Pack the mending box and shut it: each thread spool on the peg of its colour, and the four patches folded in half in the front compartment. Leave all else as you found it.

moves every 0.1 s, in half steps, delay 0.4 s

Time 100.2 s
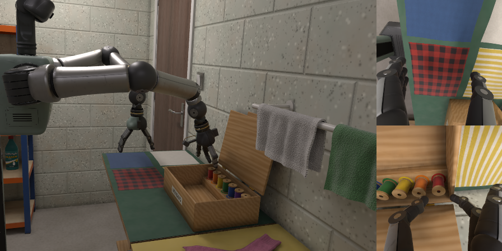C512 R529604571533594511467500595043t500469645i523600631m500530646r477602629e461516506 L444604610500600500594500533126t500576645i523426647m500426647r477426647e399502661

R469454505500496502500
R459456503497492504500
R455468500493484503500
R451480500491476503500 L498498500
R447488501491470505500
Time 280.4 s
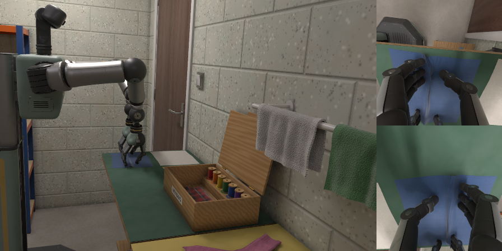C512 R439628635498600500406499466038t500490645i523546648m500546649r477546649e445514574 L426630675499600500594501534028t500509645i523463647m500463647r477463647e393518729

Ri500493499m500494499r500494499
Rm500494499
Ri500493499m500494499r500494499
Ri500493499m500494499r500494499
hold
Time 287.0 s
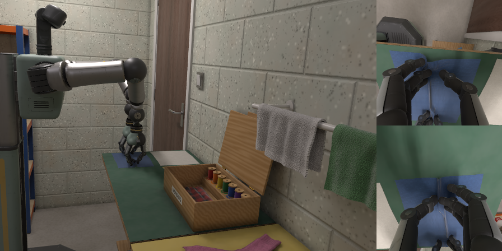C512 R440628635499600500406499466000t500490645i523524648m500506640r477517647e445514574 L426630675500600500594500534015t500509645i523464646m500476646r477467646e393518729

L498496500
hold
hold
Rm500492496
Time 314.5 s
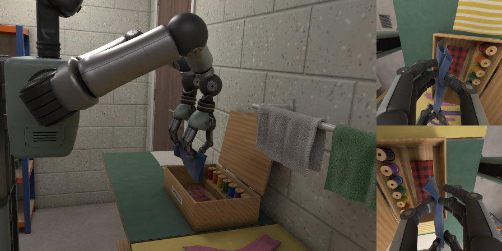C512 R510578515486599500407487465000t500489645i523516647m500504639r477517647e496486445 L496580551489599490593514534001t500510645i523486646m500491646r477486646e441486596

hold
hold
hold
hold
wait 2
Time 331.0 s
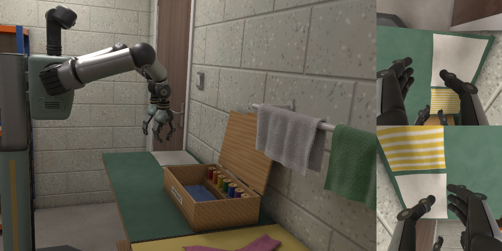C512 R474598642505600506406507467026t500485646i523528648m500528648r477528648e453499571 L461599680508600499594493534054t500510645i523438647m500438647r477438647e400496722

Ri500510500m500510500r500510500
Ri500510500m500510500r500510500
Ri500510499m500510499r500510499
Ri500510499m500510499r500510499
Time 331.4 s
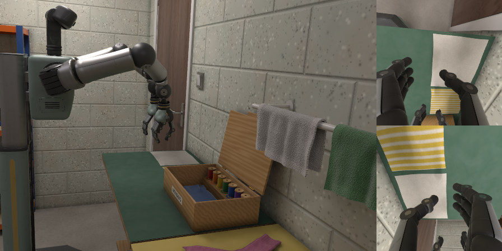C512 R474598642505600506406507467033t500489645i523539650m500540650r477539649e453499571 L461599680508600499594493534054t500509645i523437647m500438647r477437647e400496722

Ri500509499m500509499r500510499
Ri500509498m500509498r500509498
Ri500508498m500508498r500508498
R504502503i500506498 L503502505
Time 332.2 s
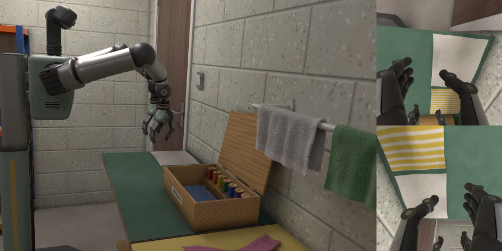C512 R475599642505600506406507467053t500490645i523560647m500561647r477561647e453500571 L461599680508600499594493534054t500509645i523437647m500438647r477437647e400496722

R544526526495502503500 L545528532499502504500
R546530528495502503500 L547532536499502504500
R546532526 L547532534501500504500
R544538526498500502500 L544538530501500504500
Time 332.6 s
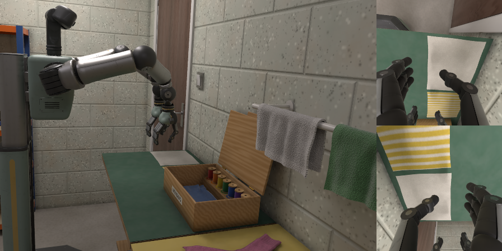C512 R481603646503600504406504467054t500490645i523562647m500562647r477562647e453503578 L468603684505600499594496534054t500509645i523437647m500438647r477437647e403500718

R541544523498500502500 L538542527e531562463
R535550520 L532550524e526568468
R528554517 L527556521500500500500e524574468
R518550511 L518550513
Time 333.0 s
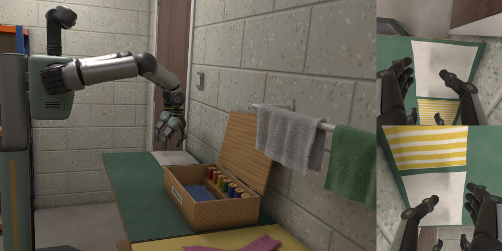C512 R492611652500600501405500468054t500490645i523562647m500562647r477562647e453511592 L478611692500600499594500533054t500509645i523437647m500438647r477437647e410508711

R511544506 L511544506
R506532501e492546525 L504530503e506542479
R498520500 L498518500e502534486
R496510497 L496508501
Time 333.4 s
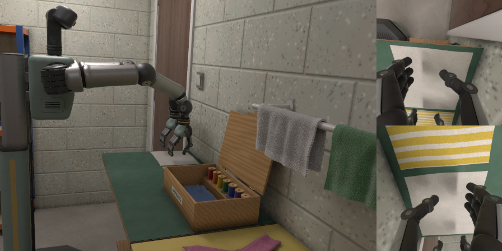C512 R498622656499600500405500467054t500490645i523562647m500562647r477562647e450521603 L484623696499600499595501532054t500509645i523437647m500438647r477437647e414521705

L496502499
R496498497
hold
hold
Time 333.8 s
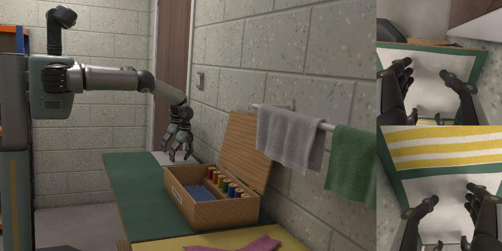C512 R499627656500600500405500467054t500490645i523562647m500562647r477562647e449527605 L485628697500600500595500532054t500509645i523437647m500438647r477437647e415527703

hold
hold
R494498497 L494498499
hold
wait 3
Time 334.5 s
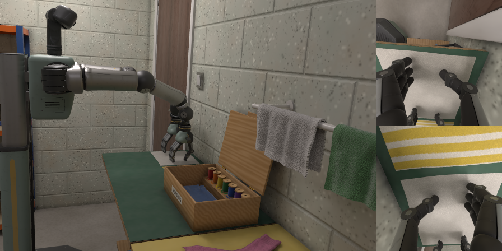C512 R499627656500600500405500467054t500490645i523562647m500562647r477562647e449527605 L485628697500600500595500532054t500509645i523437647m500438647r477437647e415527704

R496502497 L496502501
R496504497 L496504499
R496504497 L496504499
L496502499
R496500497
L494500499
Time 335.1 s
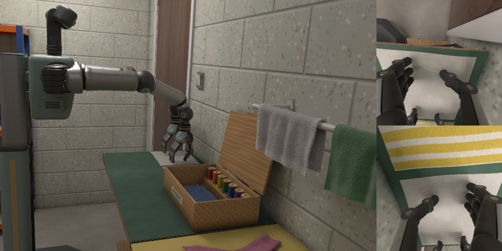C512 R499628656500600500405500467054t500490645i523562647m500562647r477562647e449527605 L485629697500600500595500532054t500509645i523437647m500438647r477437647e415527704

hold
hold
hold
R496500499
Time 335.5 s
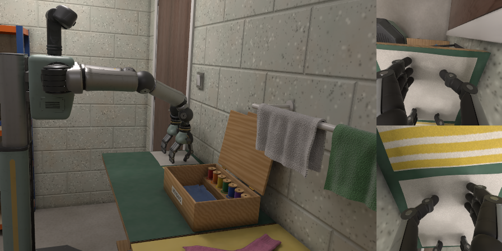C512 R499629656500600500405500467054t500490645i523562647m500562647r477562647e449528605 L485629697500600500595500532054t500509645i523437647m500438647r477437647e415528703

L496500499
R496502497
L496502499
L496502499
L496502499
hold
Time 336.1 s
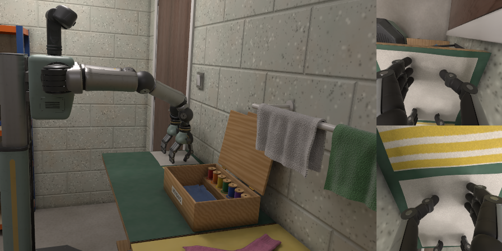C512 R499629656500600500405500468054t500491645i523562647m500562647r477562647e449528605 L485630697500600500595500532054t500509645i523437647m500438647r477437647e415528703

hold
Li500510502m500510502r500510502
hold
Lt500499500i500510502m500510502r500510502
R496500499 Li500510501m500510501r500510501
Lt500501500i500510501m500510501r500510501
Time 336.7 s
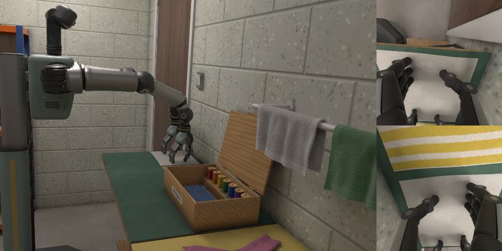C512 R499629656500600500405501467054t500491645i523562647m500562647r477562647e449528605 L485630697500600500595500532054t500509645i523438647m500438647r477438647e415528703

Lt500501500i500510501m500510501r500510501
Li500510501m500510501r500510501
R496500497 Li500510500m500510500
L502504500i500510500m500509500r500508500
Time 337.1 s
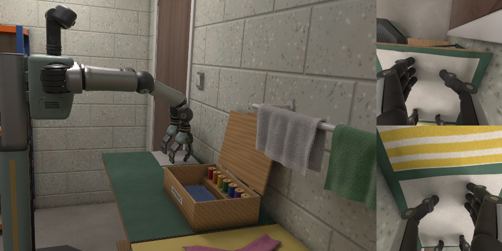C512 R499629656500600500405501467054t500490645i523562647m500562647r477562647e449528606 L485630697499600499595501532047t500509645i523445648m500445648r477446648e415528703

Li500509500m500508500
Li500508500m500508500r500507500
Li500508500r500507500
Ri500494501m500495501r500495501 Lm500507500r500507500
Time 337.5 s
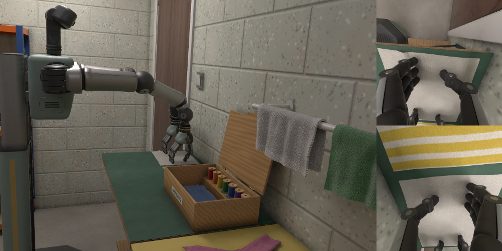C512 R499629656500600500405501467054t500490645i523562647m500562647r477562647e449528605 L485629697499600499595501532041t500510645i523452648m500451649r477450649e415528702

Ri500490502m500490502r500490502 Li500507499m500507499
Ri500490502m500490502r500490502
Ri500490501m500490501r500490501 Li500506499m500506499r500506499
Ri500490501m500490501r500490501 Li500505499m500505499
Ri500490501m500490501r500490501
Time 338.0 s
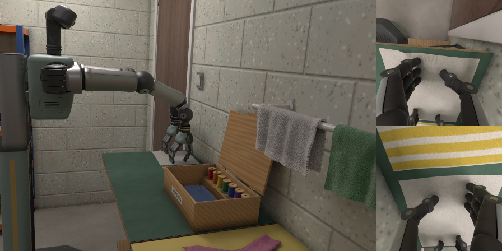C512 R499629656500600500405500467051t500490645i523558647m500559647r477558648e449528605 L485629697499600499595501532036t500510645i523456648m500456648r477454649e415528702

Ri500490501m500490501r500490501 Lr500508500
Ri500490500m500490500
Rm500492500
Ri500493500m500493500r500494500
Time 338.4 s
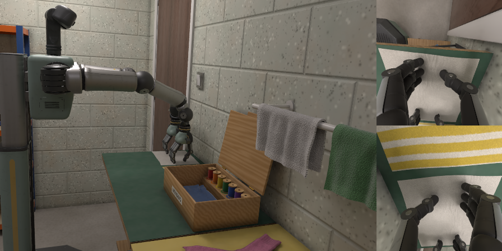C512 R498628656499600500405499467044t500490645i523551648m500552649r477551649e449528606 L485630697499600499595501532030t500510645i523462647m500462647r477455648e415528702

Ri500494500m500494500
Ri500495500
Ri500495499m500495499r500494499
Rm500495499
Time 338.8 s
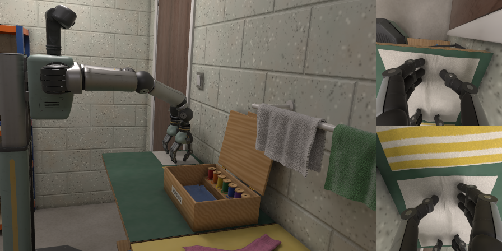C512 R498628656499600500405499467038t500490645i523544648m500545649r477548649e449528606 L485630697499600499595501532029t500510645i523463646m500463647r477455648e415528703

Ri500495499m500495499r500494499
Ri500495499m500495499r500494499
R498498498500500500500m500495499r500494499
R498498500m500495499r500494499
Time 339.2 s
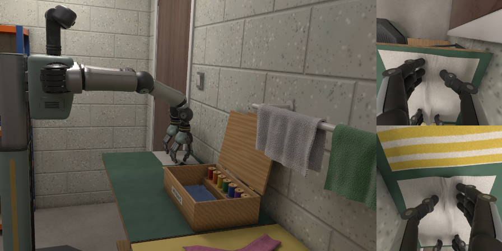C512 R498628656499600500405499467034t500490645i523541648m500542648r477544648e449528606 L485630697499600499595501532029t500510645i523463646m500463647r477455648e415528703

R500500500500500498500r500496500
R500500498r500497500
R500498498
hold
hold
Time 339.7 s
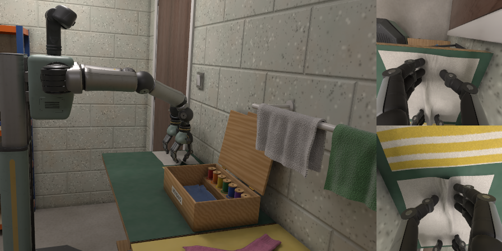C512 R499628656499600500405499467029t500490645i523537647m500537647r477538647e449528606 L485630697499600499595501532029t500510645i523463646m500463647r477455648e415528703

hold
R496498497t500503498i500493500m500494500r500493500
Ri500494501m500493500r500494501
Rm500490499r500494501
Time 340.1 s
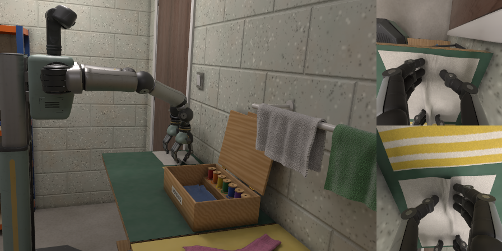C512 R499629656500600500405500467028t500491645i523536647m500536646r477536647e449528606 L485630697499600499595501532029t500510645i523463646m500463647r477455648e415528703

Ri500494500m500491498r500494500
Rt500501500i500493500m500491498r500493500
Ri500493500m500491498r500492500
Ri500494500m500491497r500493499
Ri500493499m500491497r500492499
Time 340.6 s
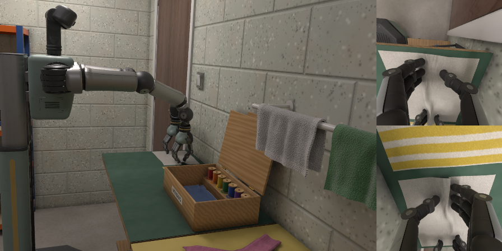C512 R499628656500600500406500467017t500493643i523531648m500528646r477532648e449528606 L485630697499600499595501532029t500510645i523463646m500463647r477455648e415528703

Ri500493499m500491497r500492499
Ri500494499m500491496r500494499
Rm500491497
Rm500492497
